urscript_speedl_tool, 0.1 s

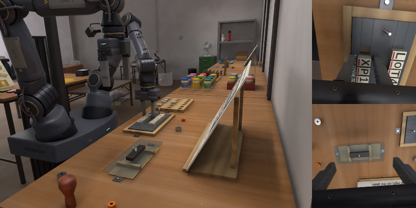R -123 107 707, 0 100 0, 37 0 93, 110. L -48 328 1039, 0 100 0, 92 0 -39, 36. Base. Camera 361, -1 26 97, 100 4 0

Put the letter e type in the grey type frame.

speedl(in_tool([-0.057, -0.129, 0.098, 0.00, 0.00, 0.00]), a=5) # right
rq_move(93) # right
speedl(in_tool([0.076, -0.009, -0.117, 0.00, 0.00, 0.00]), a=5) # left
rq_move(172) # left
set_base([0.000, 0.000, 0.00])
